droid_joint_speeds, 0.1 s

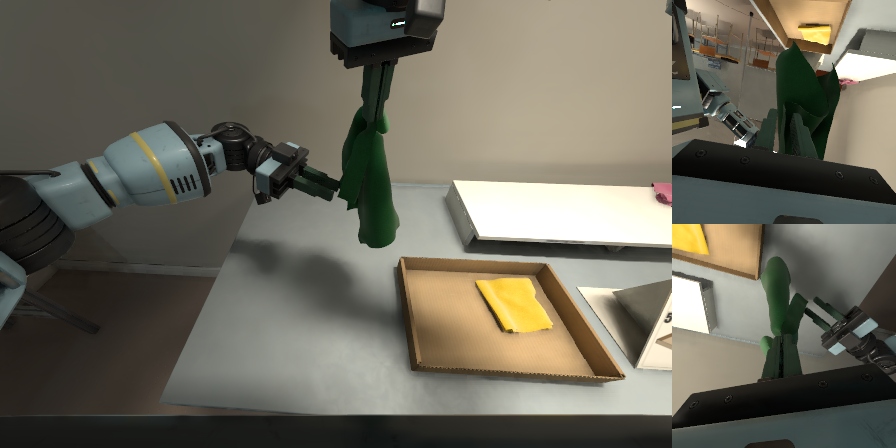R joints 141 16 -91 78 107 -98 -140, 516 -53 448, 21 0 -98, -40 91 -8, 2. L joints 106 29 -92 73 -13 68 -90, 513 11 308, -37 -90 -21, 93 -38 0, 20. Torso joints 460. Base. Head 0 46. Camera 161 0 578, 70 0 -72, 0 -100 0

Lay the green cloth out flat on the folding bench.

[0.00, 0.00, 0.00, 0.00, 0.00, 0.00, 0.00, 0.96, 0.00, 0.00, 0.00, 0.03, 0.00, -0.02, 0.00, 0.82, 0.000, 0.000, 0.000, 0.00, 0.00, 0.00]
